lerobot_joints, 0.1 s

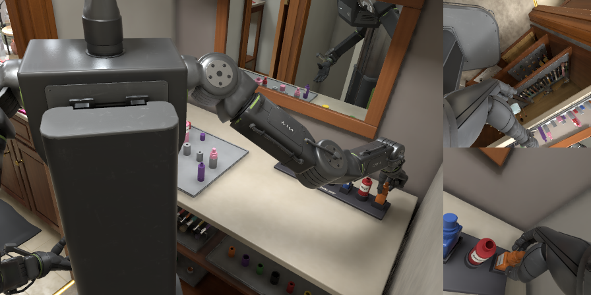R joints -39 44 63 57 48 -47 8, 75 -804 905, -2 2 -100, 28 -96 -2, 30, tips 12 18 104, 20 61 106, 5 61 105, -8 34 53, -18 33 48. L joints -54 7 2 97 107 -50 55, 145 114 815, 64 -73 22, -5 25 97, 81, tips 13 10 103, 18 -89 104, 3 -90 105, -11 -90 102, -24 -88 86. Torso joints 847. Base. Camera -620 -2 1621, 78 -28 -56, -28 -96 8
{"right_j1.pos": -38.6, "right_j2.pos": 44.0, "right_j3.pos": 63.3, "right_j4.pos": 56.9, "right_j5.pos": 48.4, "right_j6.pos": -46.8, "right_j7.pos": 8.3, "right_grip.pos": 37, "right_thumb_x.pos": 12.1, "right_thumb_y.pos": 18.2, "right_thumb_z.pos": 104.2, "right_index_x.pos": 19.9, "right_index_y.pos": 60.6, "right_index_z.pos": 105.6, "right_middle_x.pos": 5.2, "right_middle_y.pos": 60.9, "right_middle_z.pos": 105.3, "right_ring_x.pos": -7.9, "right_ring_y.pos": 34.1, "right_ring_z.pos": 52.8, "right_little_x.pos": -18.3, "right_little_y.pos": 33.5, "right_little_z.pos": 47.8, "left_j1.pos": -53.9, "left_j2.pos": 7.1, "left_j3.pos": 2.2, "left_j4.pos": 96.6, "left_j5.pos": 106.7, "left_j6.pos": -49.5, "left_j7.pos": 55.2, "left_grip.pos": 100, "left_thumb_x.pos": 12.7, "left_thumb_y.pos": 10.3, "left_thumb_z.pos": 103.3, "left_index_x.pos": 17.7, "left_index_y.pos": -89.0, "left_index_z.pos": 104.3, "left_middle_x.pos": 3.3, "left_middle_y.pos": -89.5, "left_middle_z.pos": 105.3, "left_ring_x.pos": -10.5, "left_ring_y.pos": -90.1, "left_ring_z.pos": 102.1, "left_little_x.pos": -23.6, "left_little_y.pos": -87.9, "left_little_z.pos": 85.7, "t1.pos": 847.4, "forward.pos": 0.0, "left.pos": 0.0, "turn_left.pos": 0.0}

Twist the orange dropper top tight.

{"right_j1.pos": -36.6, "right_j2.pos": 48.1, "right_j3.pos": 67.0, "right_j4.pos": 42.9, "right_j5.pos": 75.2, "right_j6.pos": -48.6, "right_j7.pos": -39.3, "right_grip.pos": 37, "right_thumb_x.pos": 12.2, "right_thumb_y.pos": 18.2, "right_thumb_z.pos": 104.2, "right_index_x.pos": 19.9, "right_index_y.pos": 59.8, "right_index_z.pos": 105.5, "right_middle_x.pos": 5.2, "right_middle_y.pos": 60.3, "right_middle_z.pos": 105.3, "right_ring_x.pos": -7.9, "right_ring_y.pos": 34.1, "right_ring_z.pos": 54.1, "right_little_x.pos": -18.1, "right_little_y.pos": 33.8, "right_little_z.pos": 48.4, "left_j1.pos": -53.9, "left_j2.pos": 7.1, "left_j3.pos": 2.2, "left_j4.pos": 96.6, "left_j5.pos": 106.7, "left_j6.pos": -49.5, "left_j7.pos": 55.3, "left_grip.pos": 100, "left_thumb_x.pos": 12.6, "left_thumb_y.pos": 10.3, "left_thumb_z.pos": 103.3, "left_index_x.pos": 17.7, "left_index_y.pos": -89.0, "left_index_z.pos": 104.3, "left_middle_x.pos": 3.3, "left_middle_y.pos": -89.5, "left_middle_z.pos": 105.3, "left_ring_x.pos": -10.5, "left_ring_y.pos": -90.1, "left_ring_z.pos": 102.1, "left_little_x.pos": -23.7, "left_little_y.pos": -87.9, "left_little_z.pos": 85.7, "t1.pos": 847.4, "forward.pos": 0.0, "left.pos": 0.0, "turn_left.pos": 0.0}
